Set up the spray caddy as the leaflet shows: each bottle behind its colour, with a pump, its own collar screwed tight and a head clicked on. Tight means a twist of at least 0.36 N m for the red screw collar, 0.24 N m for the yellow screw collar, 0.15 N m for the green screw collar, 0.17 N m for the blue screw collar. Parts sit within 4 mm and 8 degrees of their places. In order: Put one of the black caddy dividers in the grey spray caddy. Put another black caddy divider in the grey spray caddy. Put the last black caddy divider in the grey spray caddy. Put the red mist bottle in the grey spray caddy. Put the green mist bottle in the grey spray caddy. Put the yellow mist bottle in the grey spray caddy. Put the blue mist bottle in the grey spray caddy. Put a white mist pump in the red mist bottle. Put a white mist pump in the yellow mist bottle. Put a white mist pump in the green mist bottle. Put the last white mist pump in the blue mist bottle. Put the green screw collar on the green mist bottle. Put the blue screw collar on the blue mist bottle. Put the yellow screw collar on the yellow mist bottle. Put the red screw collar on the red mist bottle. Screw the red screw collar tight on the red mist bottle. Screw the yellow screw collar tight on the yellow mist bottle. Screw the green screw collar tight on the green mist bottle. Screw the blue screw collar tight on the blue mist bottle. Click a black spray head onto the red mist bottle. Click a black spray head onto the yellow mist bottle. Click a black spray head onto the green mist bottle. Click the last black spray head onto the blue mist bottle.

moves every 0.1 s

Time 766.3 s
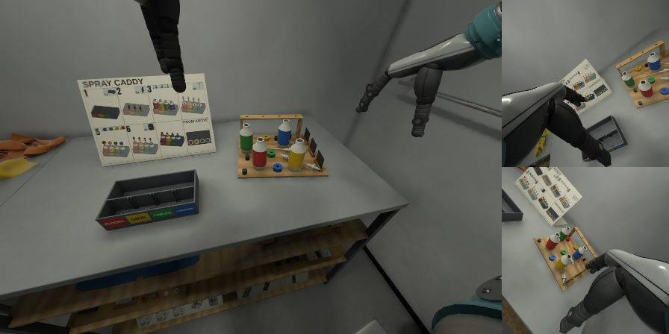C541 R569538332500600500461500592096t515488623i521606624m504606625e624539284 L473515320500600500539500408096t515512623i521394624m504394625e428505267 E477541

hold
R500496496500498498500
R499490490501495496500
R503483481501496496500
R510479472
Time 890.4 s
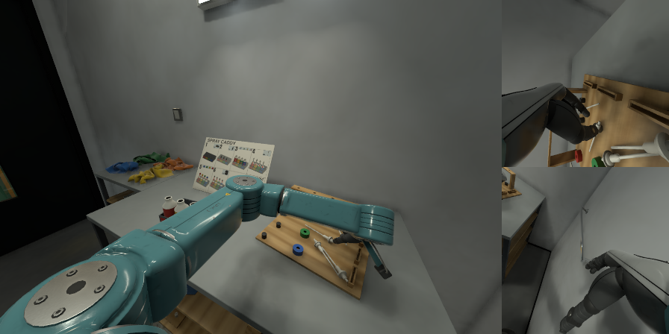C521 R601535173500600500582500557096t515488623i521606624m504606625e576545116 L571601358469582549416500446011t515472624i515435626m506457574e496555343 E555521

L493517510
L495514508
L496509506
L498505503
hold
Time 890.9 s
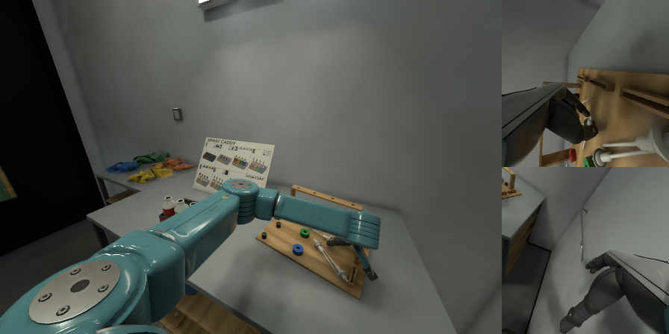C521 R601535173500600500582500557096t515488623i521606624m504606625e576545116 L569607361469582549416500446011t515472624i515435626m506457574e493558344 E555521

hold
Lt500498500i500504500
Lt500496500i501506500
Li501506500
Lt500496501i501506500
Lt500497500i501506500
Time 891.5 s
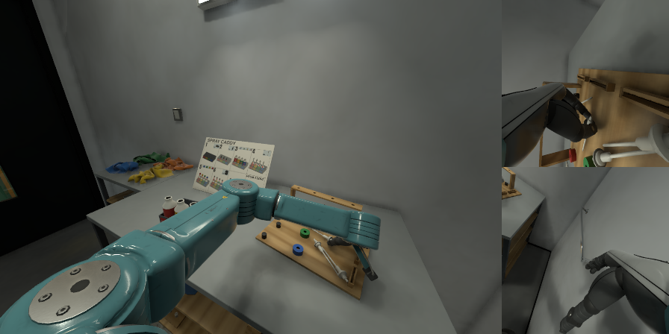C521 R601535173500600500582500557096t515488623i521606624m504606625e576545116 L568607361469582549416500446004t515468624i516441626m506457574e493558344 E555521

Lt500496500i501506500
Lt500494500i501506500
Lt500498500i500503499
Lt500494498i500507497m500500498
Lt501491496i501510495m500500497
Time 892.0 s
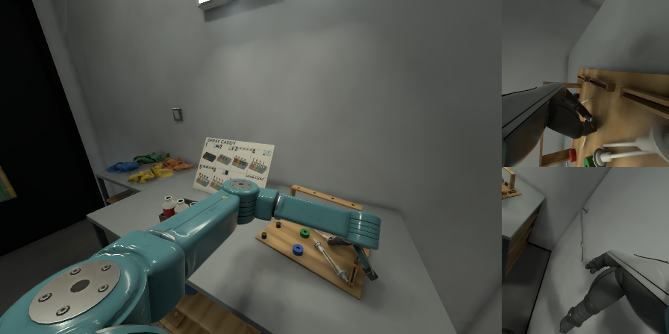C521 R601535173500600500582500557096t515488623i521606624m504606625e576545116 L569606361469582549416500446001t515466625i516445626m506457574e493558344 E555521

hold
Lt501489497i502511497m500500497
L500501500m500500497
Lt500491498m500500497
hold
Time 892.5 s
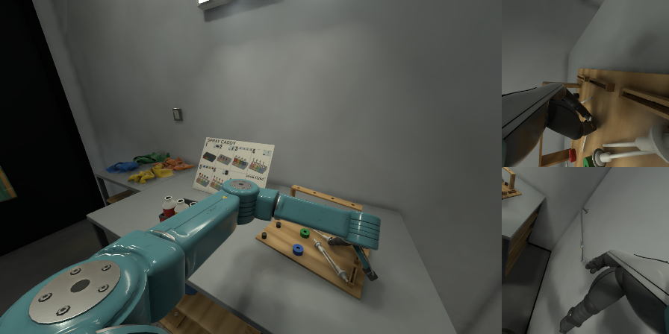C521 R601535173500600500582500557096t515488623i521606624m504606625e576545116 L569607361469582549416500446000t515465624i516445626m506456569e493558344 E555521

Lt501490497m500500497
hold
Lt501495499i501505498m500500499
Lt500501500i500501500m500500502
Li500499500
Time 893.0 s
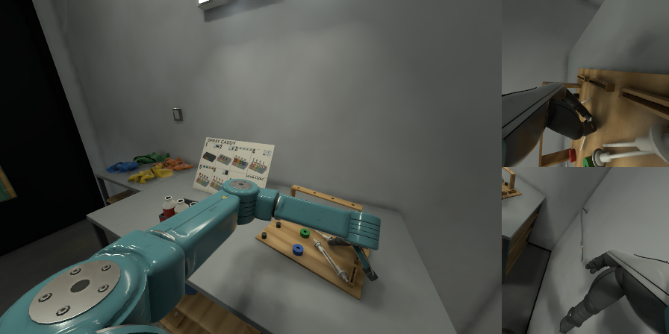C521 R601535173500600500582500557096t515488623i521606624m504606625e576545116 L569607361469582549416500446001t515466625i516444627m506456568e493558344 E555521

Lt500502500i500498500
Lt500502500i500498500
Lt500503500i499497500
Lt500507499i499490499m500500502
Lt500505500i499491499m500501503
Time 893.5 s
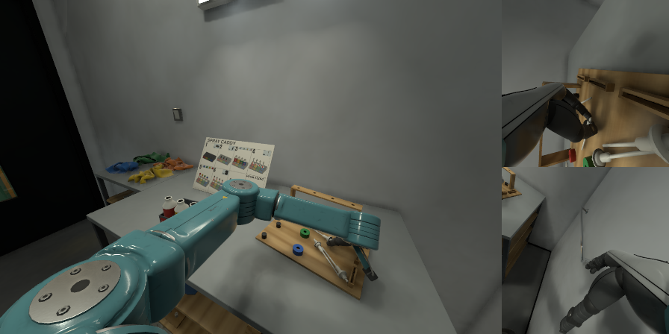C521 R601535173500600500582500557096t515488623i521606624m504606625e576545116 L569607361469582549416500446006t515470625i516441626m506456569e493558344 E555521

Lt500502500i499494499m500501503
Lm500500502
L501497499m500500502e502495500
L503491495
L505486492m500499502
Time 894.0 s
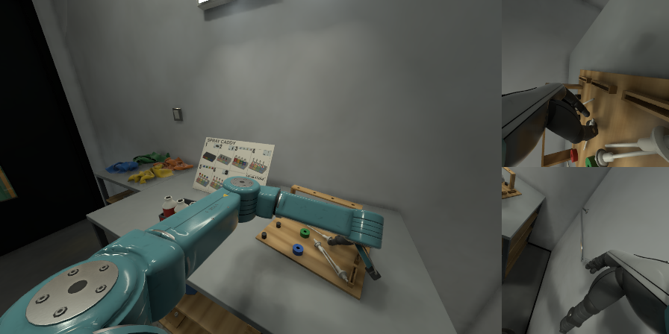C521 R601535173500600500582500557096t515488623i521606624m504606625e576545116 L569605360469582549416500446011t515472625i515435625m506457573e493556344 E555521

L506485490m500499501
L506485491
L506486492
L504490494
hold
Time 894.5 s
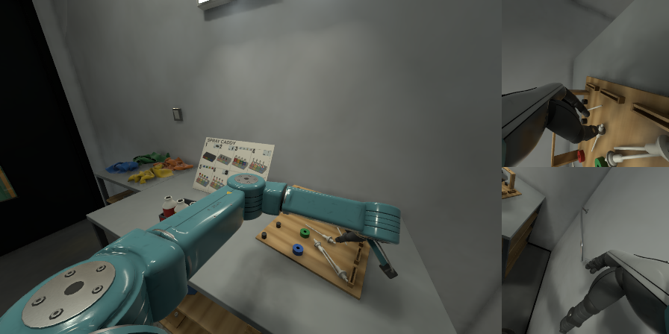C521 R601535173500600500582500557096t515488623i521606624m504606625e576545116 L572597355469582549416500446011t515472625i515435625m507456574e497553343 E555521

hold
hold
L499500501500501499500
L498500501499502499500
L498500501499502500500
hold
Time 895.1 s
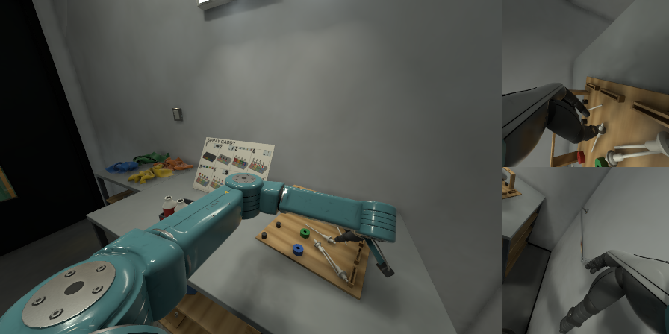C521 R601535173500600500582500557096t515488623i521606624m504606625e576545116 L571597356471582549415500448011t515472625i515435625m507456574e495553344 E555521

hold
L497507504
L495514508
L494517510
L494516510
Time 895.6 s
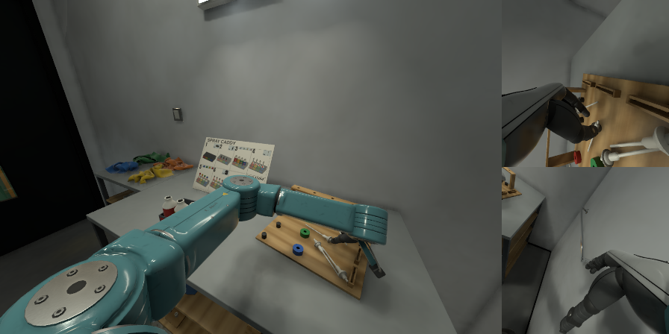C521 R601535173500600500582500557096t515488623i521606624m504606625e576545116 L570602358471582549414500448011t515472625i515435625m507456574e493555344 E555521

L495514508
L496510506
L498505503
hold
hold
Lt500494500i500504500
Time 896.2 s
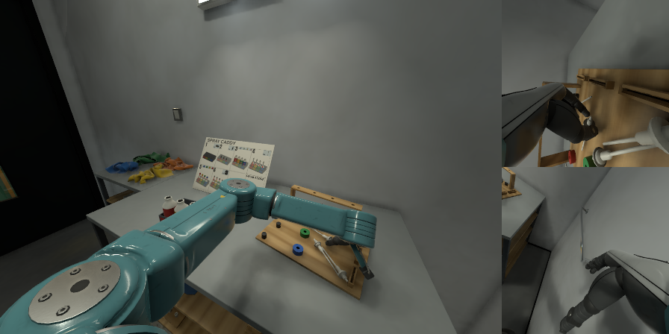C521 R601535173500600500582500557096t515488623i521606624m504606625e576545116 L568607361471582549414500448011t515472625i515435625m507456574e491557345 E555521

hold
Li500505500
Lt500495500i501505500
Lt500495500i501505500
Lt500495500i501505500
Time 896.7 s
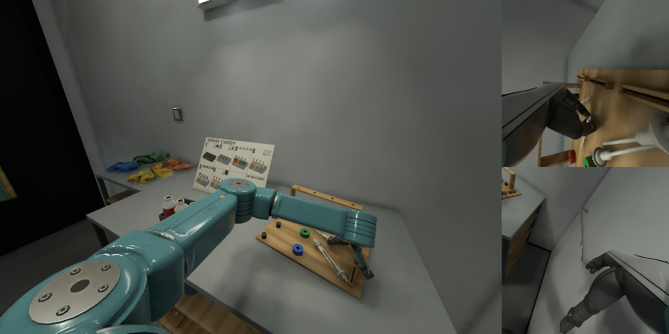C521 R601535173500600500582500557096t515488623i521606624m504606625e576545116 L568607361471582549414500448001t515465625i516441626m506456574e491557345 E555521

hold
Lt500496498i500504498
Lt501492497i501508497m500500497
L498494501t501491496i501509496
L493483502499499499500t501491497m500500497e493489504
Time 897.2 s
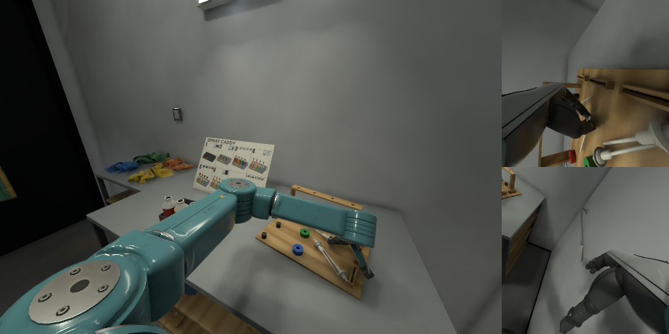C521 R601535173500600500582500557096t515488623i521606624m504606625e576545116 L568606361471582549414500448000t515463624i516442625m507456572e491557345 E555521

L482476504497498496500i502510497m500500497
L465475507494496492500t500495499i501507498m500500497
L454477510492494489500t500496499i501506498m500500497
L450477511491494488500t500495499i501507498m500500497
L450477511491494489500t500493498m500500497
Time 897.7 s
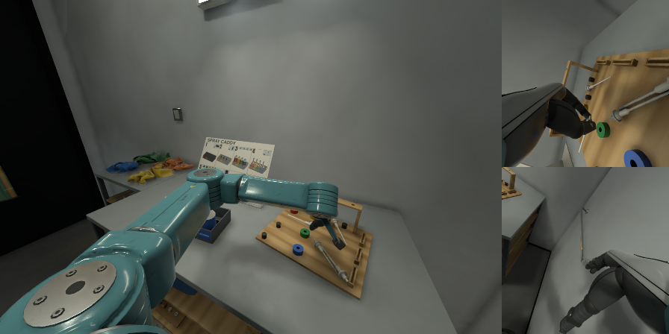C521 R601535173500600500582500557096t515488623i521606624m504606625e576545116 L550593365481591537419507442000t515463624i516442625m507456568e468552351 E555521

L450477511491494489500t500492498i501508498m500500497
L450478510491493489500t500491497i501509497m500500497
L450478510491493489500m500500497
L450478511491494489500m500499498
L450478511491494489500
